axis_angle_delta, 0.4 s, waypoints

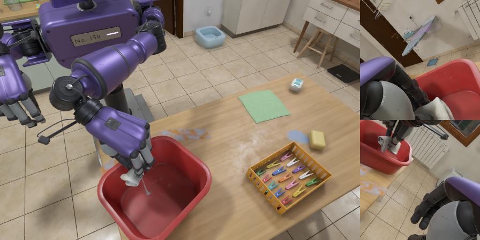R 620 -340 1044, 1 0 -100, 100 0 1, 26, tips 26 56 218, 42 108 219, 11 108 219, -17 70 116, -37 68 105. L 999 -36 1001, 16 18 -97, -74 -63 -23, 6, tips 30 -54 218, 42 -88 220, 11 -85 218, -18 -75 98, -39 -73 89. Camera 1395 -61 1681, -60 28 -75, 42 91 0

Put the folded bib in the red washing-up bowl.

right position: 0.0 0.0 0.0; rotation: 0.09 0.99 0.12 0.1; middle: 0.0 0.1 0.0; ring: 0.0 0.0 0.0; little: 0.0 0.0 -0.1
left position: 3.5 2.7 -12.3; rotation: 0.32 -0.92 -0.22 3.9; gripper: 0.0; thumb: 0.0 -3.3 -1.1; index: -0.6 1.6 -0.7; middle: -0.2 1.3 -0.7; ring: 0.0 -0.1 0.0; little: 0.1 -0.1 0.0
